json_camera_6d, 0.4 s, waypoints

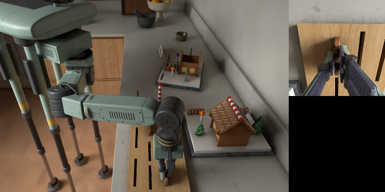R 69 244 745, 1 81 59, -100 1 0, 8. Base. Camera 682, 0 -81 -59
{"arm": {"position": [0.069, 0.244, 0.745], "rotation": [0.004, 0.586, -0.810, -1.000, 0.007, 0.000], "gripper": 0.008}, "base": [0.000, 0.000, 0.000]}

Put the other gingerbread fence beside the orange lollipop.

{"arm": {"position": [0.085, 0.185, 0.776], "rotation": [0.271, 0.565, -0.780, -0.963, 0.165, -0.215], "gripper": 0.008}, "base": [0.000, 0.000, 0.000]}
